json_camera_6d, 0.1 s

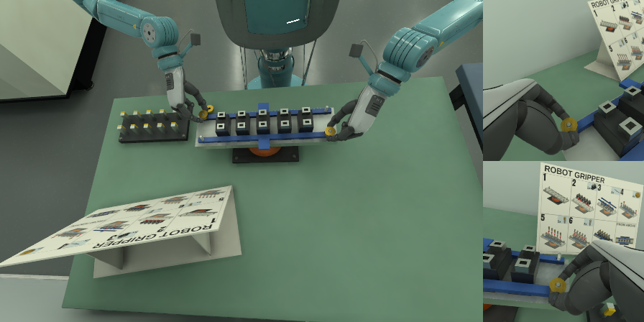R -113 -135 679, 57 45 69, -34 89 -30, 11, tips 15 30 124, 15 66 126, 7 45 63. L 230 -76 607, -37 26 89, 16 -93 34, 10, tips 16 -29 124, 16 -64 126, 7 -45 62. Base. Camera 678, -13 -36 -92
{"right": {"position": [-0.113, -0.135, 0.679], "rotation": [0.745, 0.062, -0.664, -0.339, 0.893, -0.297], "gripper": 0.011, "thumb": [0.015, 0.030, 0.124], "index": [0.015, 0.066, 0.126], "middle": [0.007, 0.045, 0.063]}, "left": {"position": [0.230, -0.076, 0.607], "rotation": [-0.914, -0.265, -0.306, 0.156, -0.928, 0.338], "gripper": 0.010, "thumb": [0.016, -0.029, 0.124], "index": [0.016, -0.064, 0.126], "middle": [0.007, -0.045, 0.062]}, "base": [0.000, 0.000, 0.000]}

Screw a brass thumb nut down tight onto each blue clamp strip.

{"right": {"position": [-0.112, -0.136, 0.679], "rotation": [0.632, 0.256, -0.731, -0.575, 0.787, -0.222], "gripper": 0.000, "thumb": [0.017, 0.043, 0.120], "index": [0.017, 0.050, 0.120], "middle": [0.007, 0.045, 0.063]}, "left": {"position": [0.230, -0.076, 0.607], "rotation": [-0.912, -0.279, -0.301, 0.173, -0.926, 0.335], "gripper": 0.000, "thumb": [0.017, -0.046, 0.119], "index": [0.018, -0.045, 0.120], "middle": [0.007, -0.045, 0.062]}, "base": [0.000, 0.000, 0.000]}
